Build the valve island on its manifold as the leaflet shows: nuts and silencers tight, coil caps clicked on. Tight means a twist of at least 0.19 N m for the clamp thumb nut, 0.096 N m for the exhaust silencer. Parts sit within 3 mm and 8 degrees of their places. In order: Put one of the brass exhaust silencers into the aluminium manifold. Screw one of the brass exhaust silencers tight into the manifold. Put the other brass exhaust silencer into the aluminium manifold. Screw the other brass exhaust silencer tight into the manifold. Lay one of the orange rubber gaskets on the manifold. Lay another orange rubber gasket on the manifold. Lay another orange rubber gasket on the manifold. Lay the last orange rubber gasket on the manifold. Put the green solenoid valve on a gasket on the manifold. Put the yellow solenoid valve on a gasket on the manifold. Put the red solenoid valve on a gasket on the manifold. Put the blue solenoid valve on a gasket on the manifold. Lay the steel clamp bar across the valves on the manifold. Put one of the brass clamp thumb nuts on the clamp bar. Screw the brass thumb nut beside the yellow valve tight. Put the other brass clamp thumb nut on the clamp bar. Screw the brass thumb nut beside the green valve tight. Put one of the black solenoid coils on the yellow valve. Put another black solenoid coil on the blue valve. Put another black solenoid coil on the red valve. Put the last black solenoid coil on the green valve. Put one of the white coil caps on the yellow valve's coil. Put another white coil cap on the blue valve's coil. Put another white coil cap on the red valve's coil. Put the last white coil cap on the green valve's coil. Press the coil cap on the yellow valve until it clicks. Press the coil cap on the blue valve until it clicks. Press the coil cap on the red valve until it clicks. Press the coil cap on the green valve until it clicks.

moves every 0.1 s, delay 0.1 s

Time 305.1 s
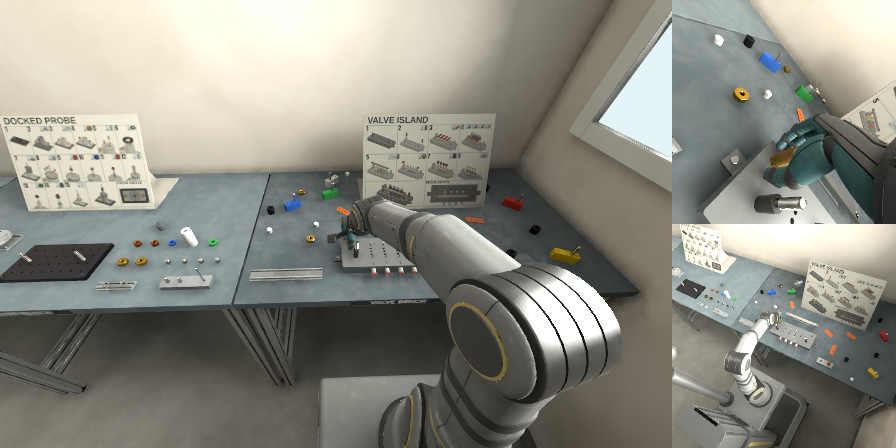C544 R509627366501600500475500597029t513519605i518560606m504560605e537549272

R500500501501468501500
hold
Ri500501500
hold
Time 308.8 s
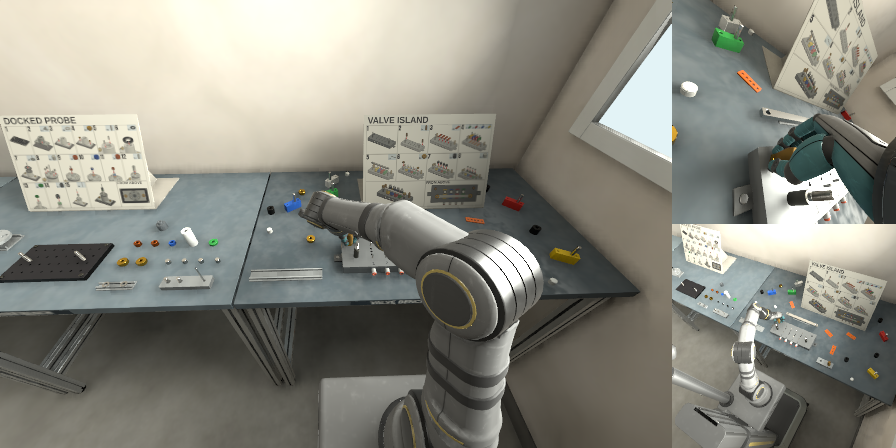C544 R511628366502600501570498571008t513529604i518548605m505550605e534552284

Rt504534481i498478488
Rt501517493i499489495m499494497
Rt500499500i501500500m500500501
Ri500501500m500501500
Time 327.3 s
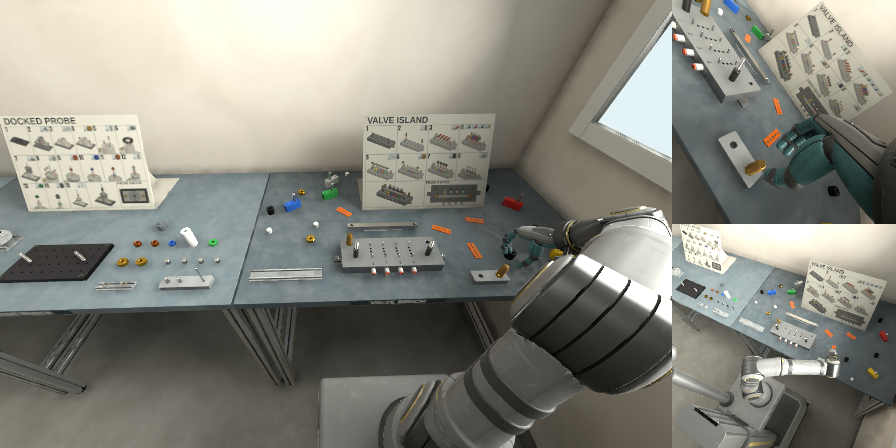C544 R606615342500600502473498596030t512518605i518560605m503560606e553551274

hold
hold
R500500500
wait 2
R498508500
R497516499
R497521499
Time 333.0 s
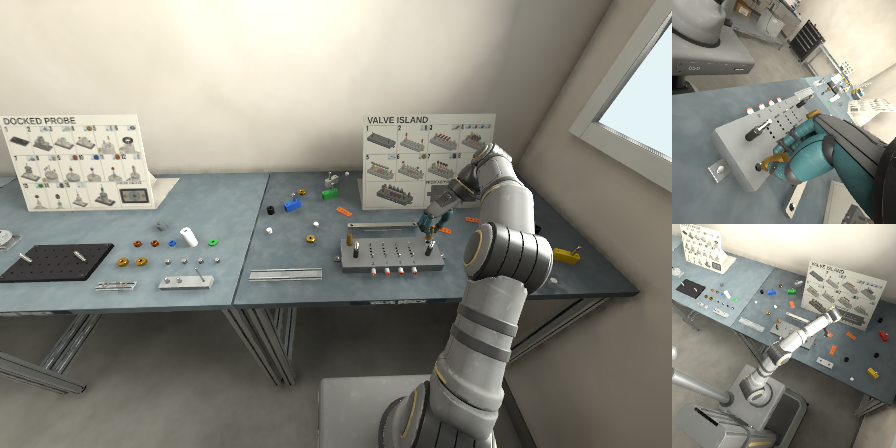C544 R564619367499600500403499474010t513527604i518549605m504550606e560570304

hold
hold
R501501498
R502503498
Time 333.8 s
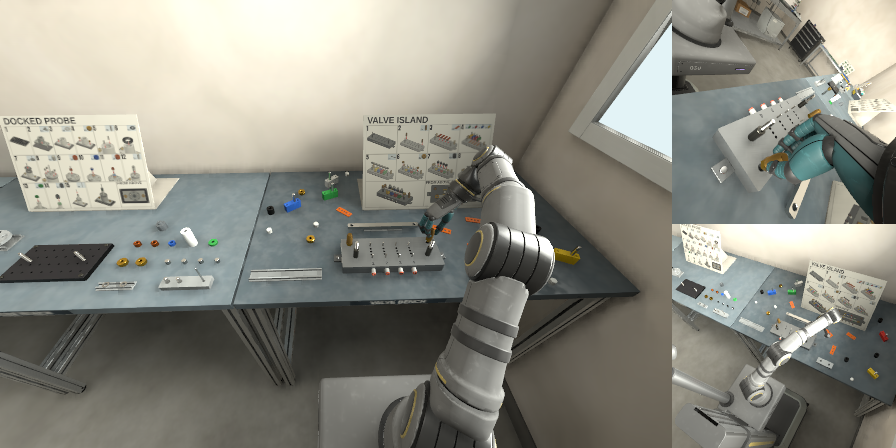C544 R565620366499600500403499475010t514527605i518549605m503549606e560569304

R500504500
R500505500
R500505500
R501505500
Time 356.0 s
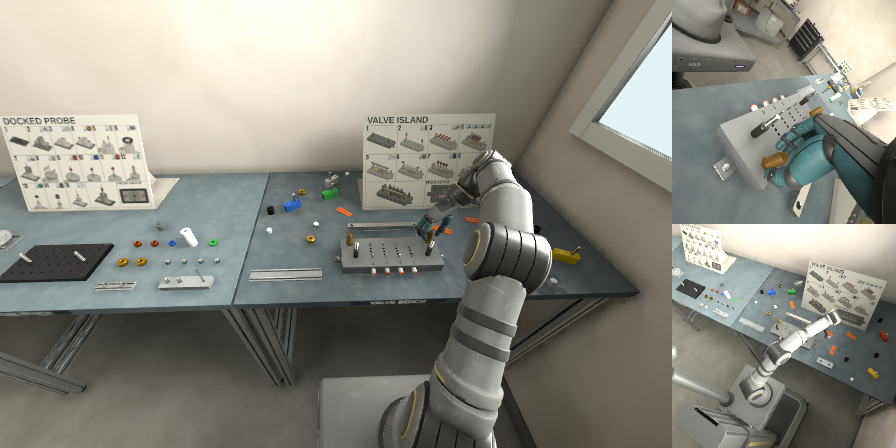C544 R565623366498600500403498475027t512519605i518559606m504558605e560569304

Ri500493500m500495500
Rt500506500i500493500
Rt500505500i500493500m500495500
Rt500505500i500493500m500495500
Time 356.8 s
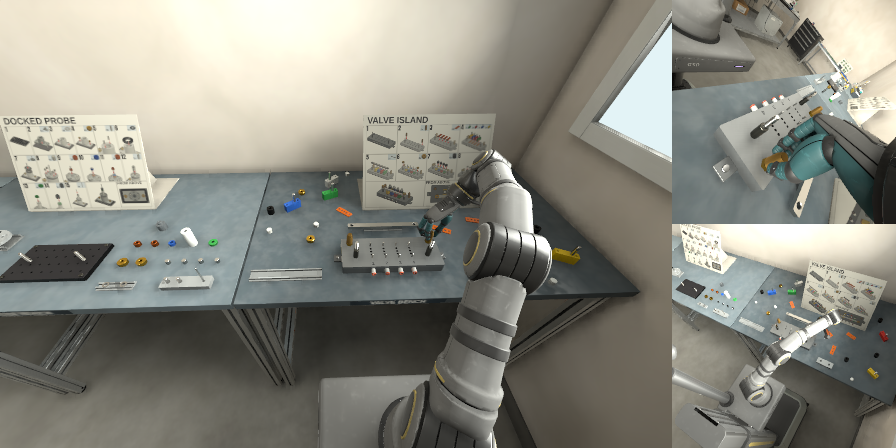C544 R565623366498600500402498479012t512525605i518550606m504550606e560569304

R500499500500566500500t502514496i499490497m500498498
R500499501500571500500
R500499501500572500500m500497499
R500499501500572500500
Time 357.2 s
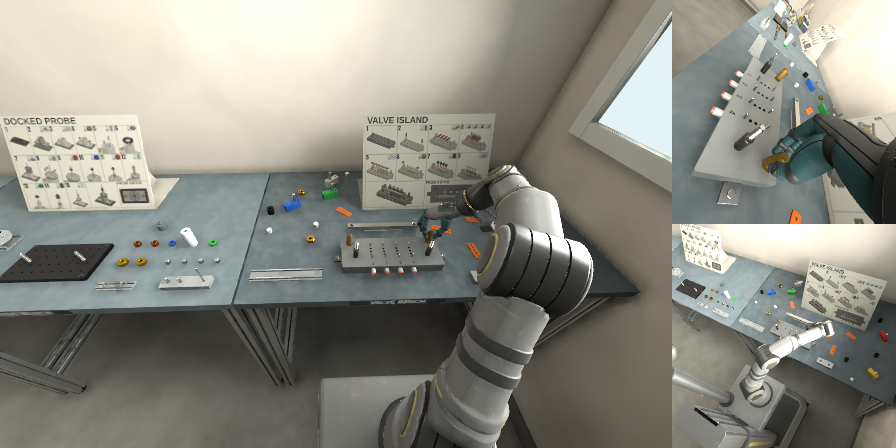C544 R565623367499600501413499550010t512527604i518549606m504550605e555558292

R501499501500572500500
R501500500500569500500
R501500500500561499500
R501500500501552499500
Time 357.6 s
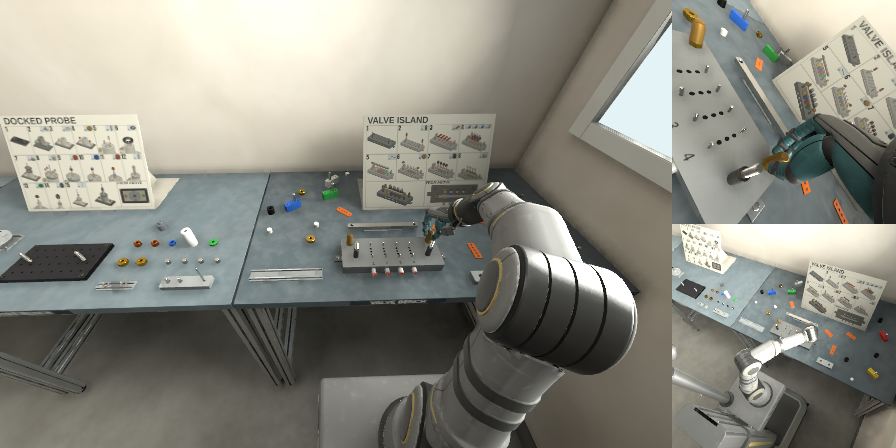C544 R566623367500600500477500597010t512528604i518549606m504551605e545550277

R501500501501547499500
R501500501501545499500
R501500501500545500500t503510497i499489496m500496498
R501500501500545499500
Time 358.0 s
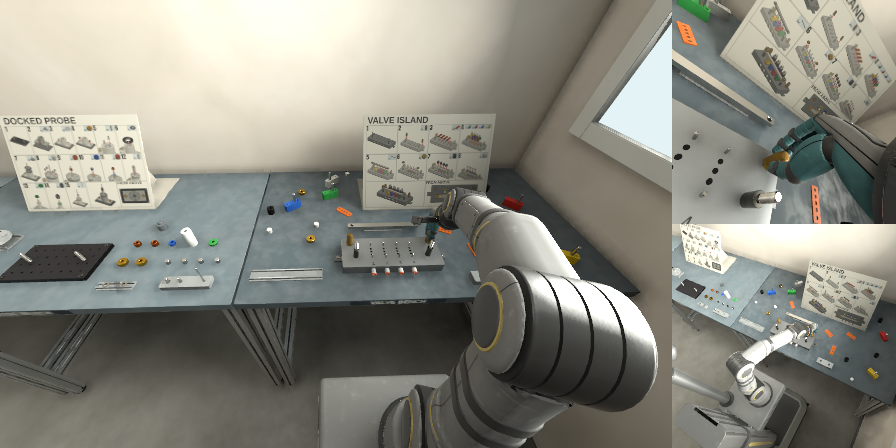C544 R566623367500600501533499595010t512528604i519550607m504551605e541548270

R502500501499553499500
R502500501499562498500
R503499500500569498500
R503499500500572498500
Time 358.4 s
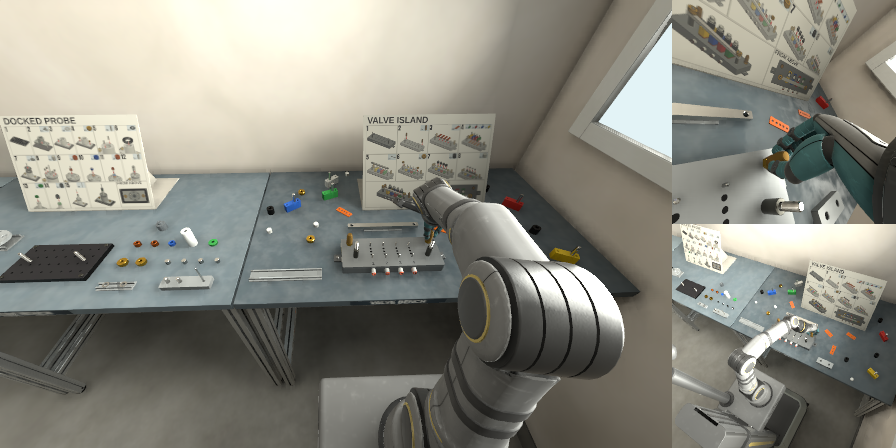C544 R567623367499600500587500549009t513528604i519549606m503551605e539550278

R503499500499573498500
R503499500499573499500
R502499499499572499500
R501499499499569499500
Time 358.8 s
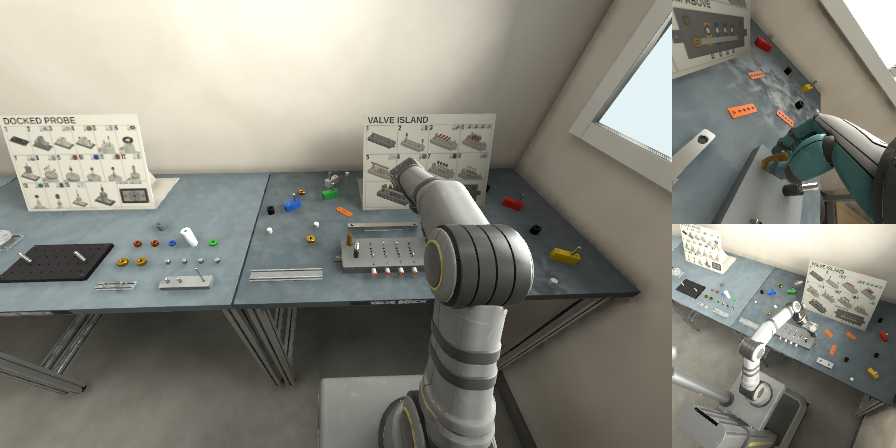C544 R567623367500600500597500478010t513527605i519548606m503550604e538555291

R501499499499551499500
hold
hold
R500499499500502500500
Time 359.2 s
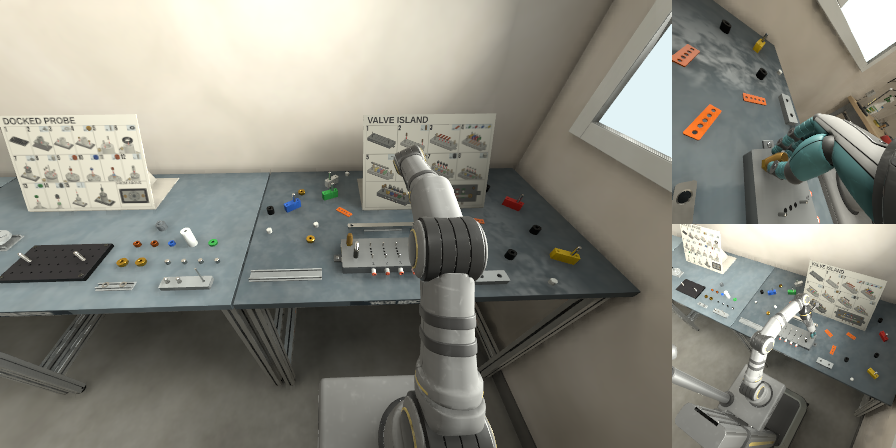C544 R567623366501600499572499430010t513527605i519548606m503550604e538565305

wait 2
Rt500507498i499495498m500499500
Rt500501500i500499500m500499500
Rt500499500i500501500m500501500
Rt500499500i500502500m500502500
Rt500498500i500502500m500503500
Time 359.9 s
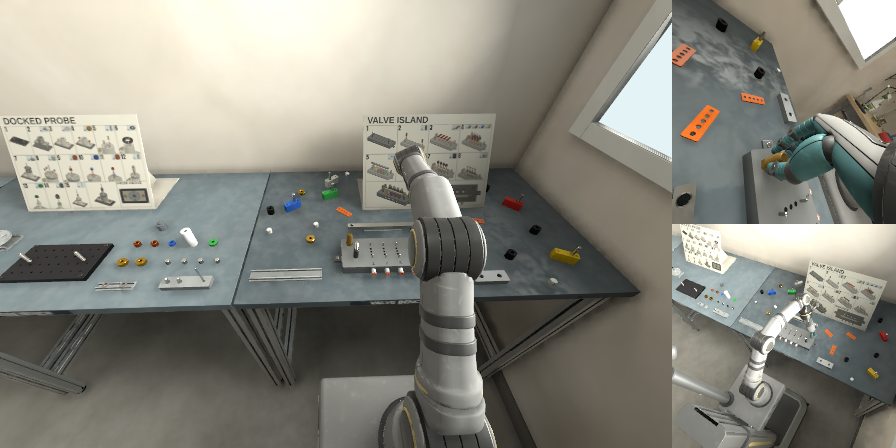C544 R567623366501600499571498429012t513525605i519549606m503550605e538566306

Rt500498500i500503500m500503500
Rt500493499i500511499m500508500
Rt500495499i499509499m500506500
Rt500497499i499506499
hold
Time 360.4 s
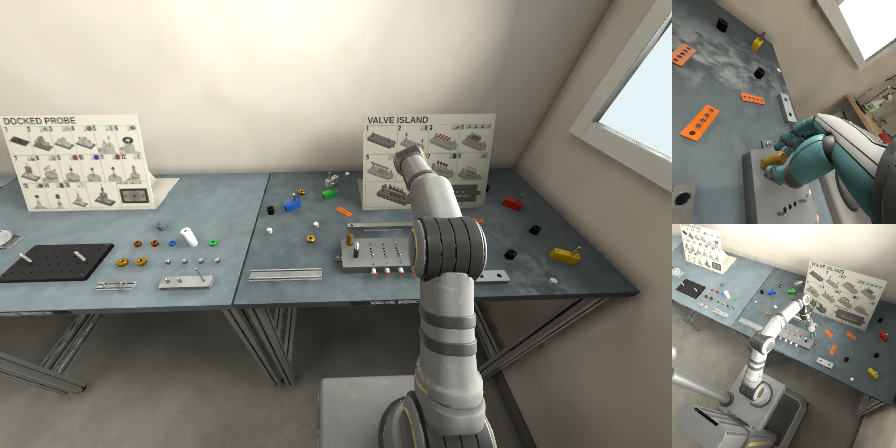C544 R567622366501600499571499430025t513520604i519558606m503557605e538566306

R501500500500490500500i499500500
R501500501500468500500
R501500501500446500500
R500499500500433500500t500500501
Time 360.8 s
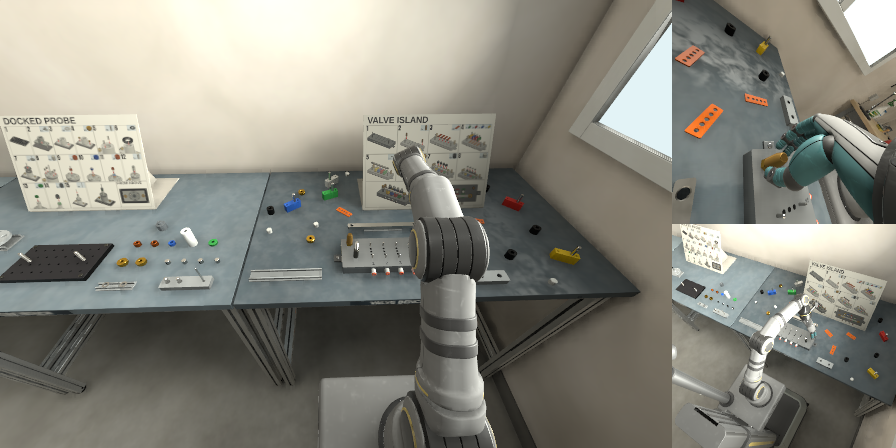C544 R567623366501600499578499438027t513519604i518559605m503558605e537564303

R499499499500429500500
R499499499500428500500
R499500499500428500500
R499500500500429500500
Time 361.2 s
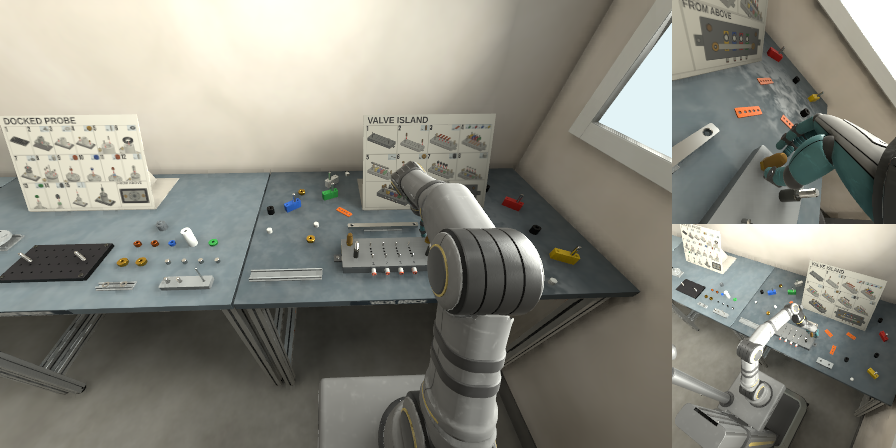C544 R567623367501600499599499512027t513519605i518559605m503558605e538553286

R499500500500433501500
R500499500501441501500
R501499500501449501500
R502498500502454500500
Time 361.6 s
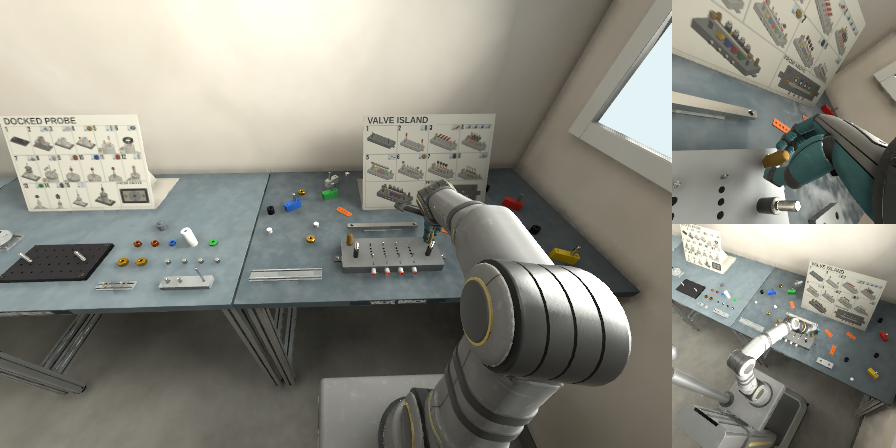C544 R566623367501600499561501579027t513519605i518559605m503558605e540549272

R502498501501455500500
R502499501501455500500
R501499502501454501500
R501499502501447501500
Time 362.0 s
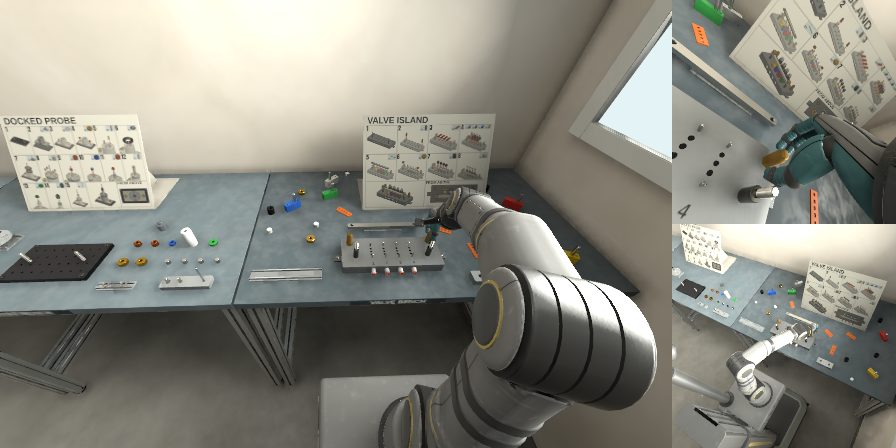C544 R566623367501600500513500599027t513519605i518559605m503558605e541549271

R500499501501438501500
R500499501501431501500
R500499500501428501500
R501500500500427501500
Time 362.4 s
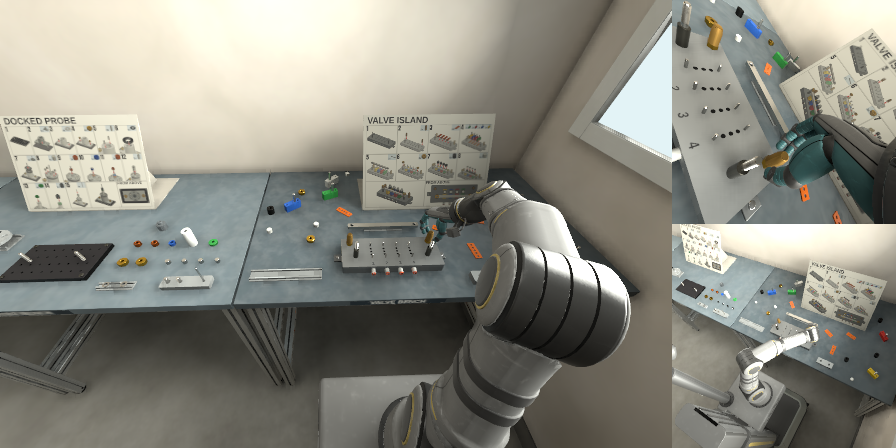C544 R565623367501600501449500586027t513519605i518559605m503558605e547551280

R502500499499427501500
R502501499499428501500
R502501499499430501500
R502501499499449501500
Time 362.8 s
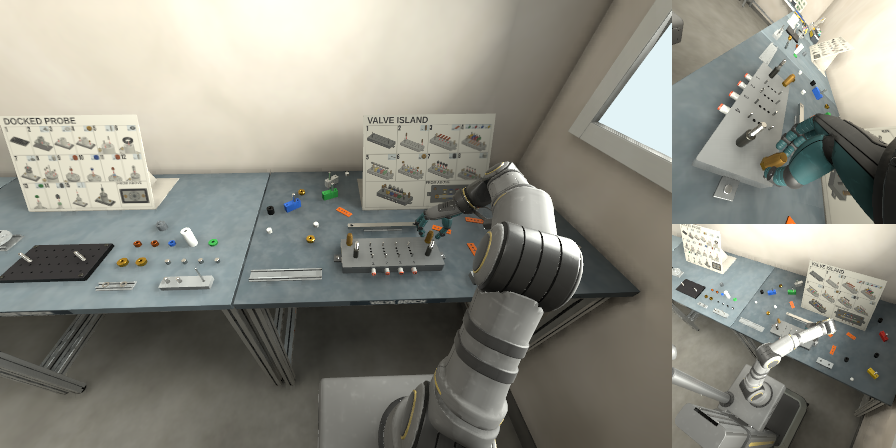C544 R565622367500600501402499519027t513519605i518559605m503558605e556561296

R501501499499471500500
hold
Rt500503500i500498500m500499501
Rt500506500i500495500m500496501
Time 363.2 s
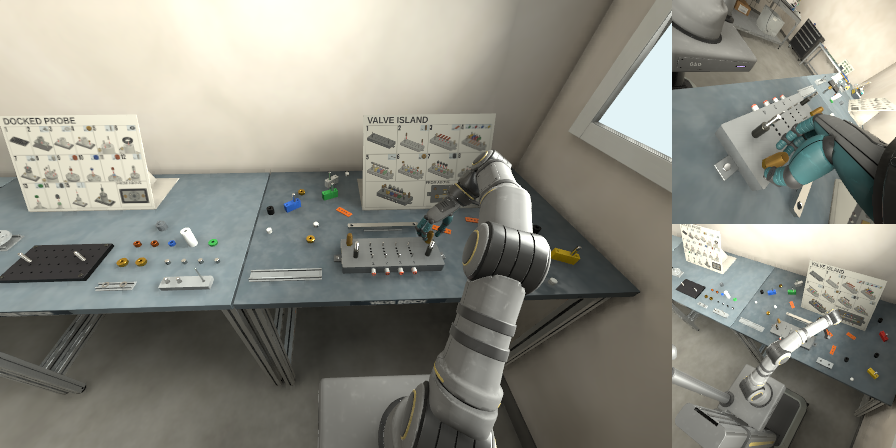C544 R565623366499600501403499474027t513519605i518559605m503558605e559569304

hold
Rt500506500i500495500m500494500
Rt500505500i500495500m500494500
Rt500505500i500495500m500494500
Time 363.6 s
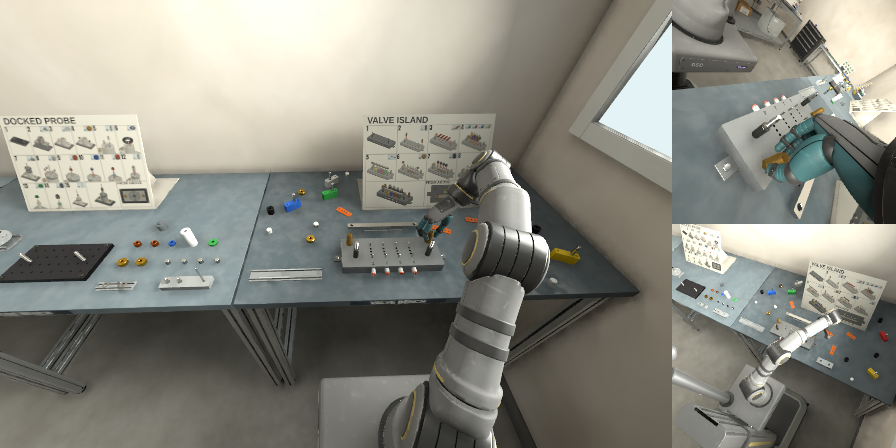C544 R565623366499600500403499474017t513525605i518554605m503554606e559569305

Rt500500499i500495500m500494500
Ri500494500m500499499
Rt500506498i500498499m500497498
Rt500511497i500497498
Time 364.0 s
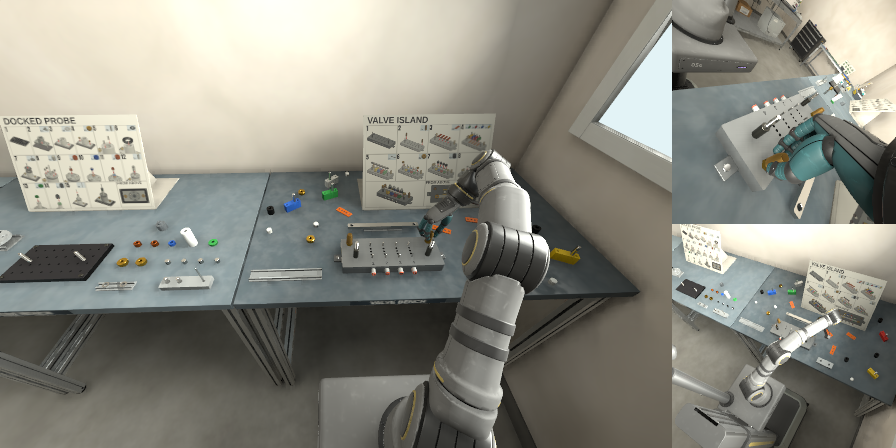C544 R565623366499600500403499474012t513525605i518549606m503550606e559569305

Rt500514497i500496498m500496499
Rt500510498
R500500500500503500500
R500500501500521500500m501495498
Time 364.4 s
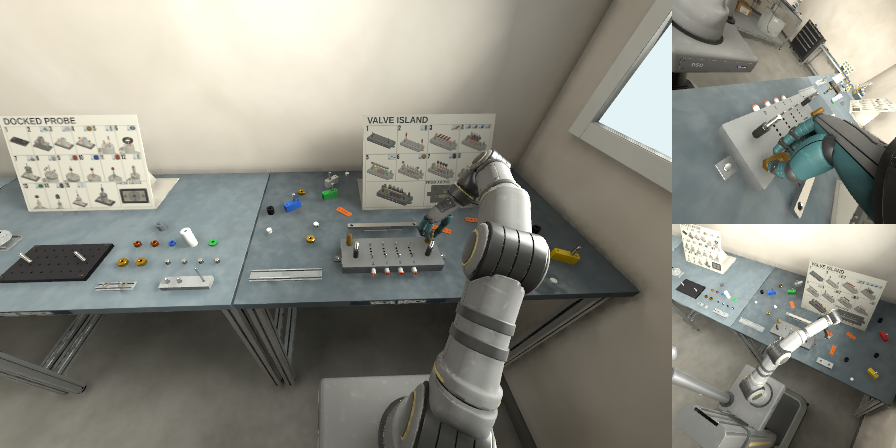C544 R565623366499600500403499474010t513528605i518550605m503551606e559569305

R500500501500543500500
R499499501500562500500
R499499501500570500500
R500500501500572500500t500510497i499495498
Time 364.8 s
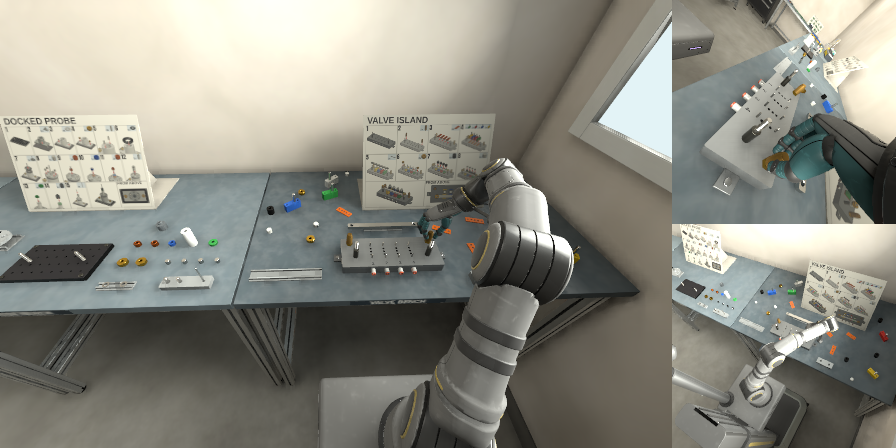C544 R565623367499600500403499523010t513528605i519550605m503550606e557563298

R500500501500572500500t500511497i499494498
R501500501501572500500t500513496m500495498
R501499501501571500500
R502499501501564500500t501512496
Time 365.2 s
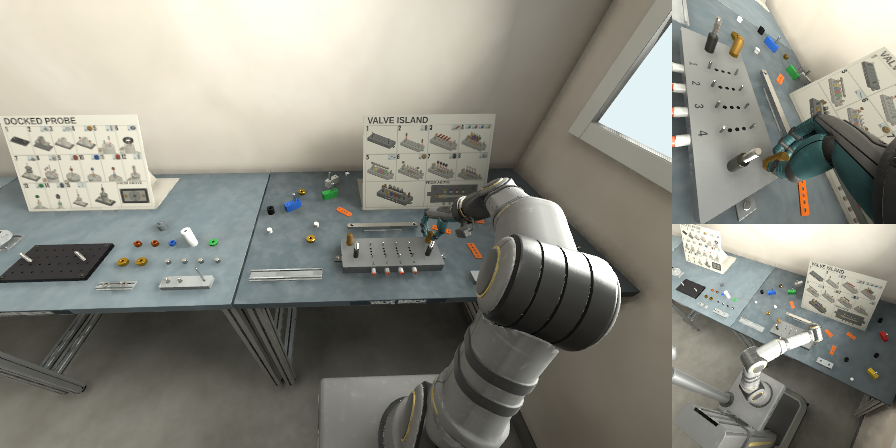C544 R565623367500600500452500588009t513528605i518549605m503550606e548552282

R502499501501556500500i499493497m501494497
R502499501501549500500
R501500501500546500500
R501500501500545500500
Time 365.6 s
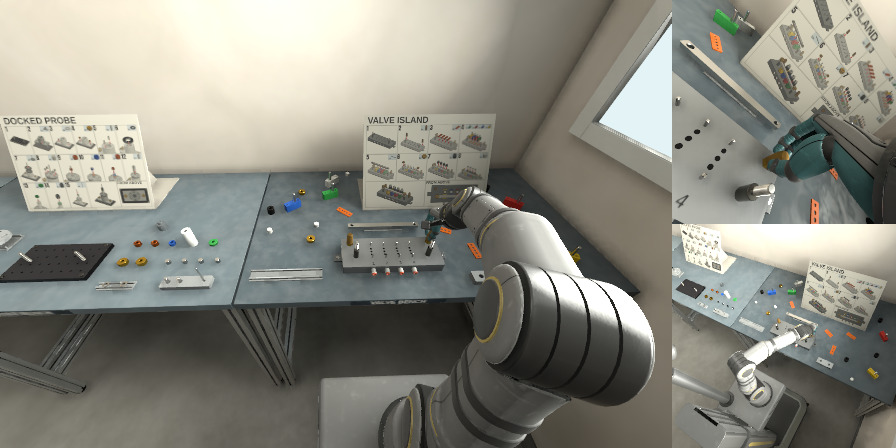C544 R566623367500600500521500598009t514529604i518551605m504551606e541549271

R502500501500545499500
R502500501500549499500
R503500501500558499500
R503499501500567499500
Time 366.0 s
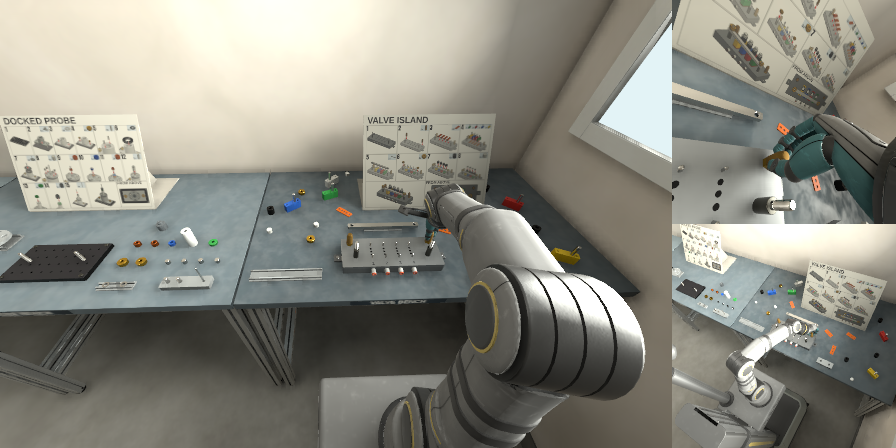C544 R566623367500600500563500577009t514529604i518551605m504551606e540549271

R503499501500572498500
R503499500500573498500
R503499500500573498500
R503499499499572499500
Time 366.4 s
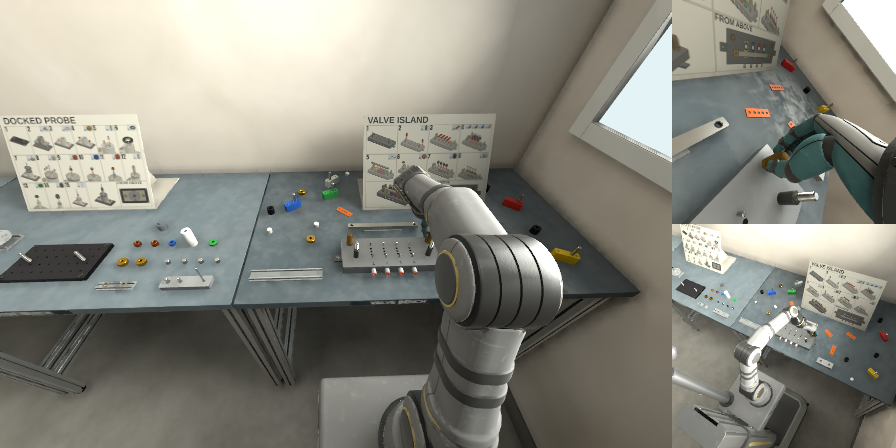C544 R567623367500600500600500507010t515528605i518550605m504550605e538552284

R502500499499572500500
R501500499499559500500
R501500499500537500500
hold
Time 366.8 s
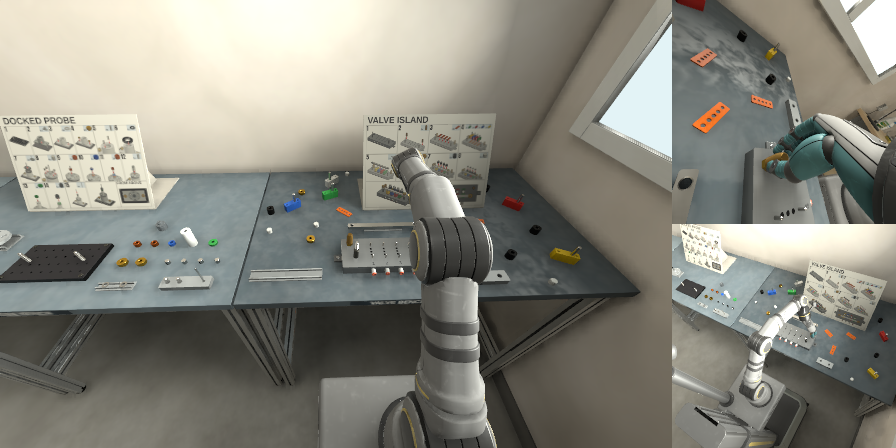C544 R567623366501600499576499436010t514527605i518549605m504550605e537563303

R501499499500505500500
Rt499511497i499495499m500496499
Rt499513496
hold
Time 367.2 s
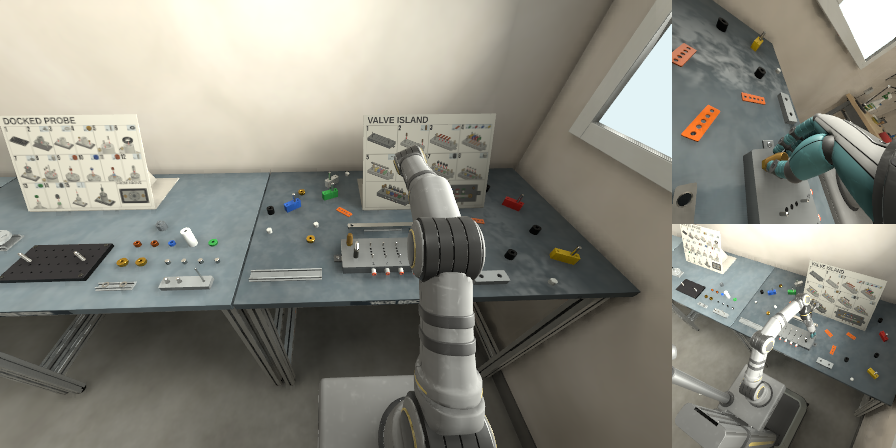C544 R567623366501600499571499429010t514527605i518549605m504550606e538566306

Rt499510497i500496498m500497498
Rt500503499i500499499m500499499
Rt500499500i500501500m500501500
Rt500499500i500502500m500502500
Rt500498500i500502500m500502500
R500500500t500498500i500503500m500503500
Rt500495499i500506500m500506500
Rt499494499i500507500m500507500
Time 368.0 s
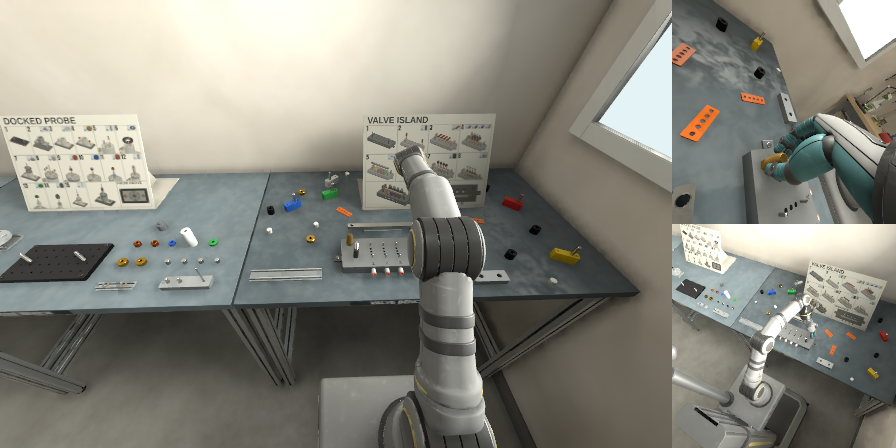C544 R567623366501600499571499429016t514523605i518552605m504552606e538566306

Rt499496500
hold
R501500500500496500500t499500500
R501500501500477500500
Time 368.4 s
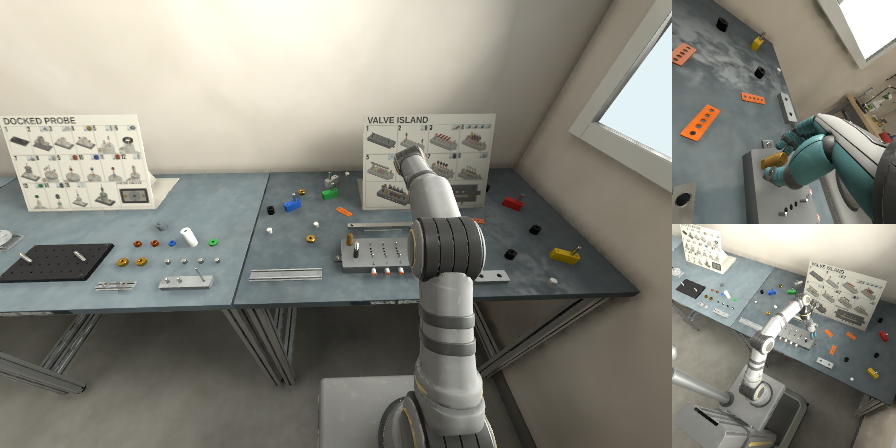C544 R567623366501600499571499429027t513519605i518558605m504559606e538566306

R500499501500454500500
R499499500500437500500
R499499500500430500500
R499500499500428500500
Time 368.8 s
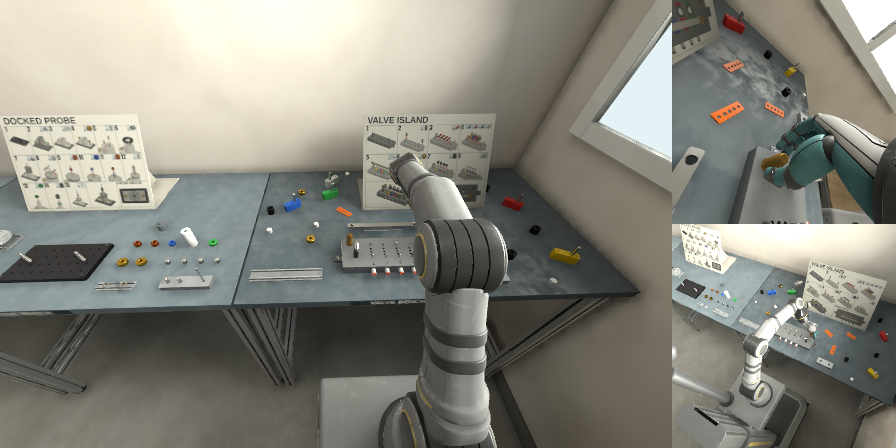C544 R567623367501600499596499473027t513519604i518558605m504559606e537559298

R499500500500428500500
R499500499500429500500
R498500499500431501500
R499499499501438501500
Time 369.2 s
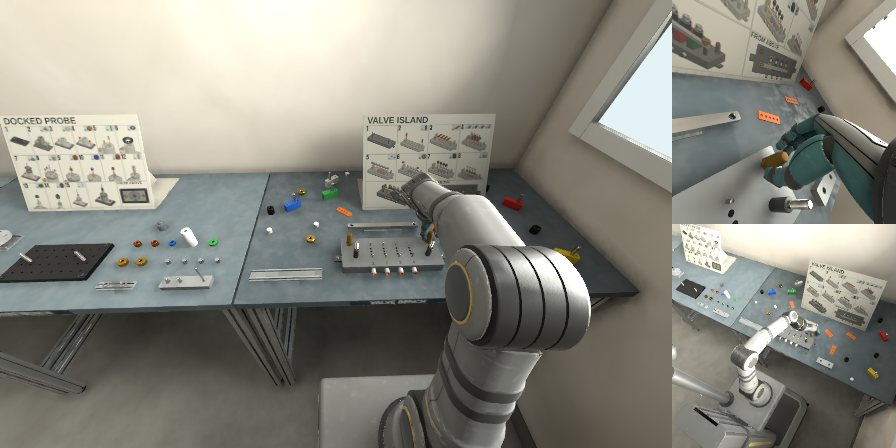C544 R567623367501600499585500553027t513519604i518558605m504559606e539550279

R500498500501446500500
R501498500502453500500
R502499501501456500500
R503499501501457501500
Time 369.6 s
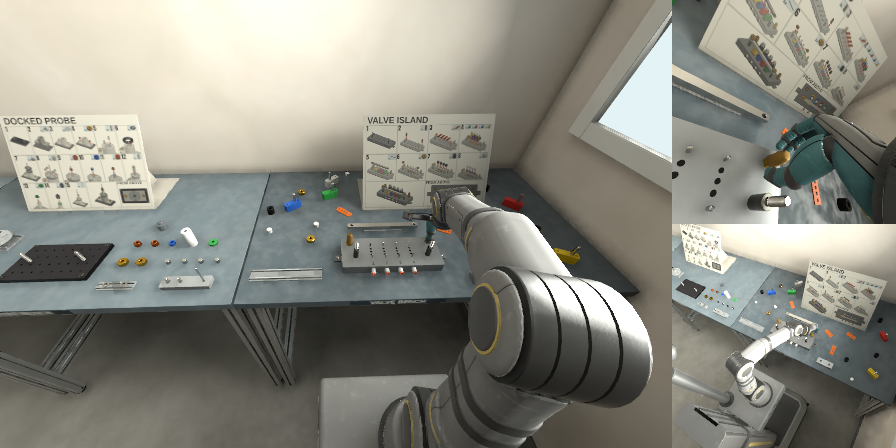C544 R566623367501600500537500593027t513519604i518558605m504559606e540548271

R503499501500456501500
R501498501501451501500
R500499501501442501500
R500499501501434501500
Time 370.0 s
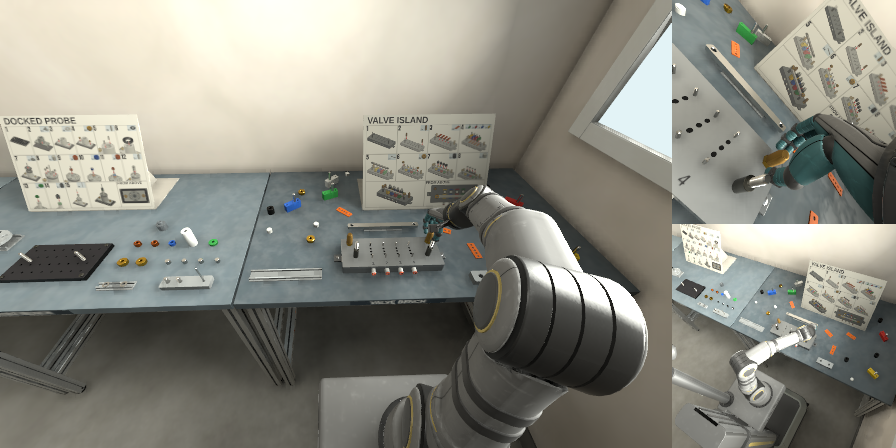C544 R566623367501600500485500599027t513519604i518558605m504559606e543549273

R500499502501429501500
R501499501501427501500
R501499500500427501500e533531548
R502500499500427501500
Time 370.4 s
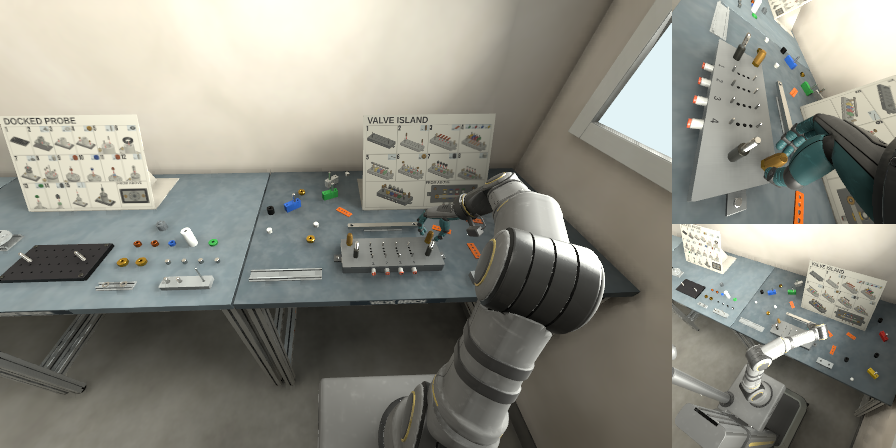C544 R565623367500600501418499558027t513519604i518558605m504559606e550554286

R502501499499428501500
R502501499499439501500
R501501499499461500500
R501500499499482500500
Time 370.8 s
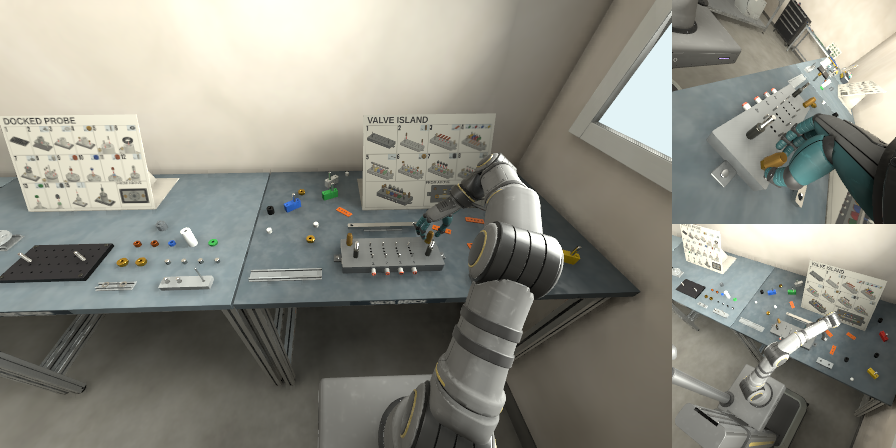C544 R565623366498600501401499484027t513519604i518558605m504559606e559566301

hold
Rt500505500i500496500m500494500
hold
Rt500505500m500494500
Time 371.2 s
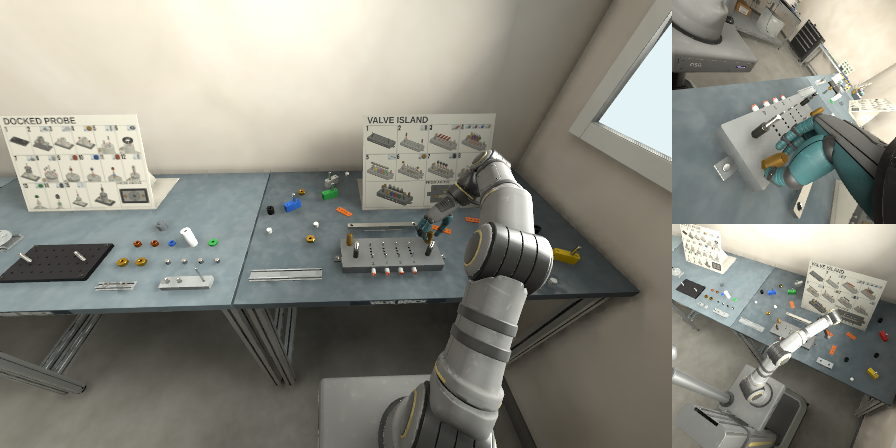C544 R565623366498600500403499475023t513521604i518557605m504556606e560570304

Rt500504500i500496500m500494499
Rt500504500i500496500m500494499
Rt500504500m500495500
Rt500499500i500496500m500501500
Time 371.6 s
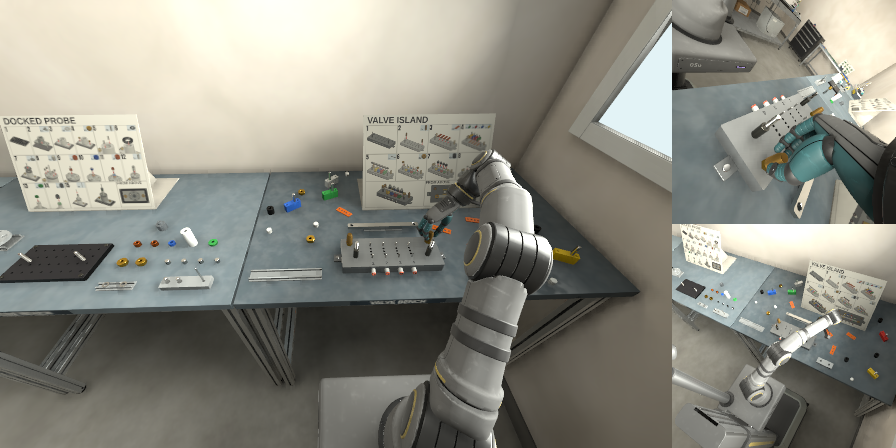C544 R565623366499600500403499475013t513525605i518552605m504550605e560570304

Ri500496501m500501500
R500500500500510500500i500496500
R500500500500532500500t500504499i500499499m500497499
R500500500500553500500t500509498i499497498m500496499
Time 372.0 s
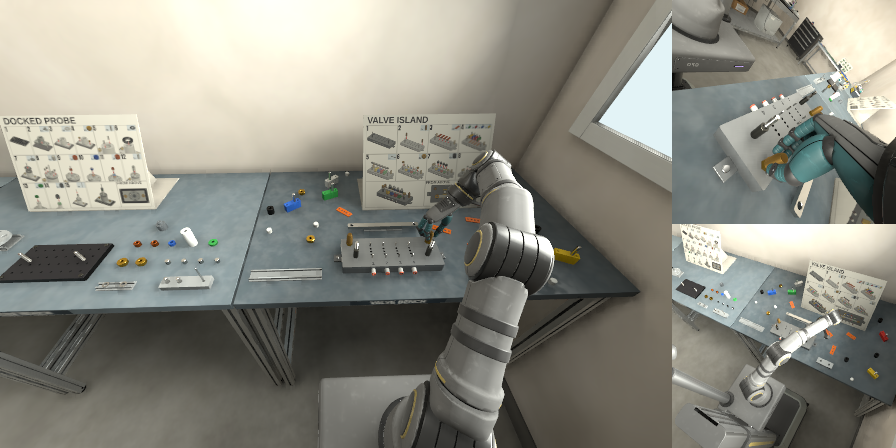C544 R565623366499600500402499480014t513524605i518549606m503551606e560569304

R500500500500567500500t500507499i499499499m500497499
R500500500500571500500t501507499i499497499m500497499
R500500500500572500500i500496499
R501500500500572500500t501508498m500496499
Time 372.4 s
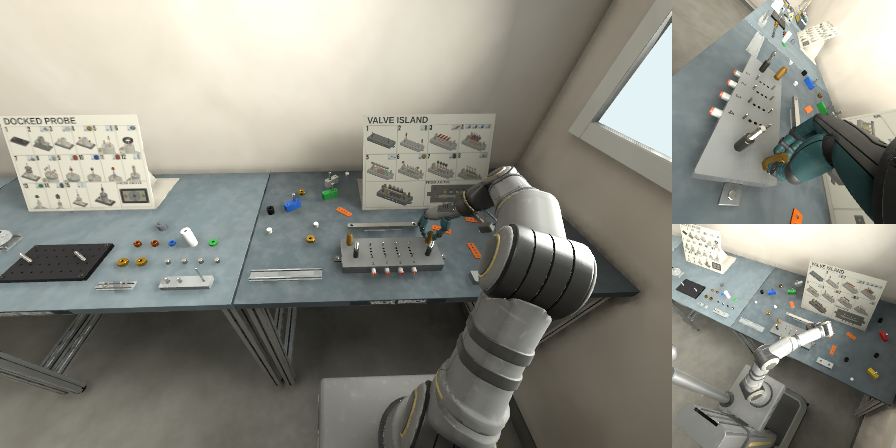C544 R565623367499600500414499552011t512527605i517550605m503550605e555558291

R501500500500572500500t501509497i500495498m500496498
R501500500500568499500t502510497i499494498m500495498
R501500500500560499500i499493497
R501500500501551499500
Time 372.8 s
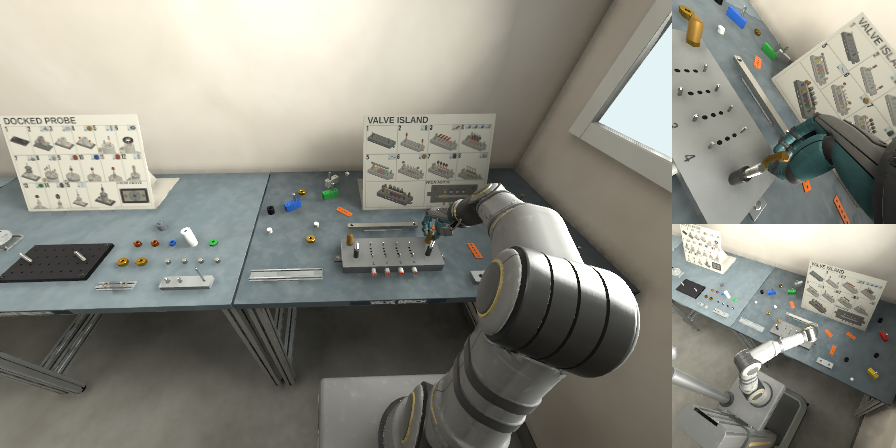C544 R566623367500600500479500598010t513528604i518551605m503551606e545550276

R501500501501546499500
R501500501501544499500
R501500501500544500500
R501500501500544499500
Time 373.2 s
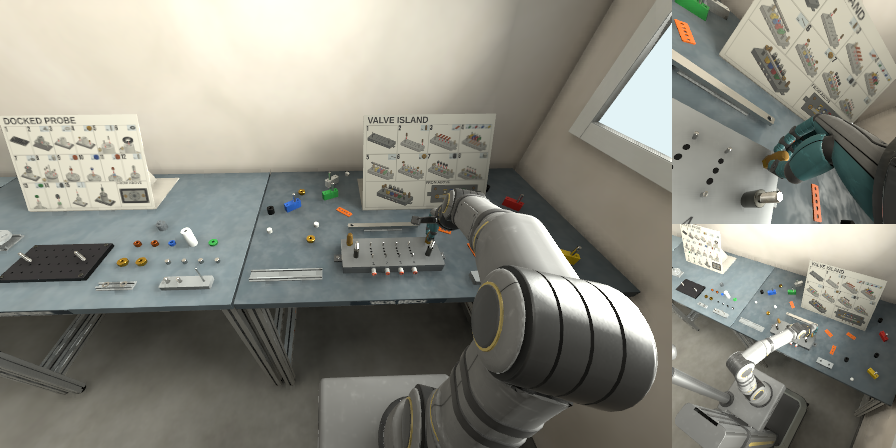C544 R566623367500600501534499594010t513529604i518551605m503550606e541548270

R501500501500552499500t500507498
R502500501500561498500
R503499501500569498500
R503499501499572498500
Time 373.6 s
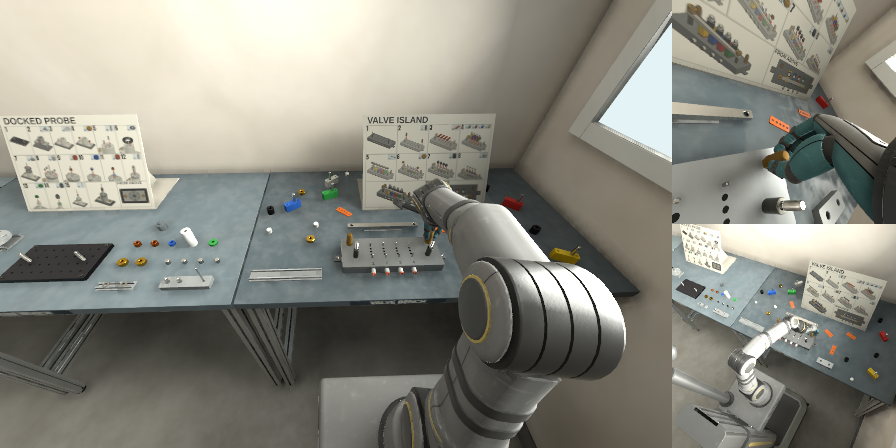C544 R566623367499600501582500558010t513529604i518551605m503550605e540549274

R503499500499572498500
R502500500499572499500t499509497m501496498
R502500499499572499500
R501500499499570499500
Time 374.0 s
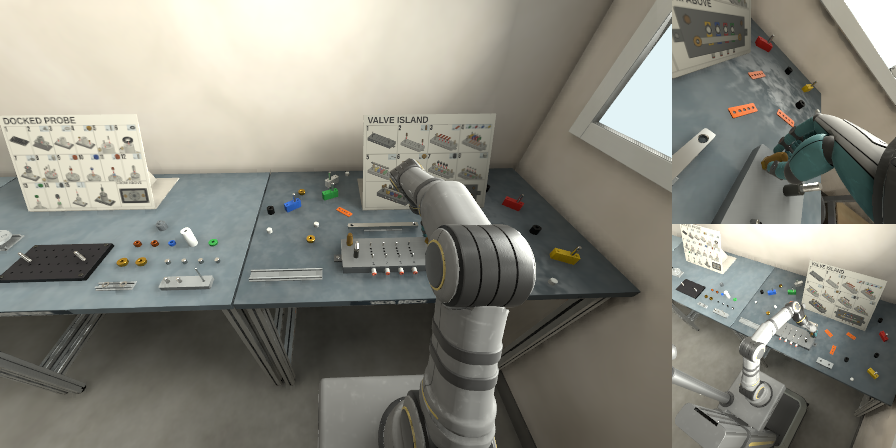C544 R567623366500600500598500478010t513526605i518549605m503549605e538555291

R501500499499551499500
R500499499499528499500
Rt501511497i500495499
Rt501510497i500496499m500497499
